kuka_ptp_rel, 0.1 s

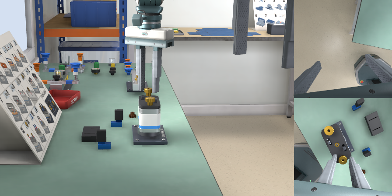R joints 92 30 -97 100 -90 84 -146, 607 -119 130, 0 0 -100, 59 -81 0, 34. L joints 89 52 -64 90 89 -115 37, 622 403 307, 0 0 -100, 0 -100 0, 128. Torso joints 682. Base. Camera 1125 1062 439, -39 -89 -26, -92 40 1

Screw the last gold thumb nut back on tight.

; hold
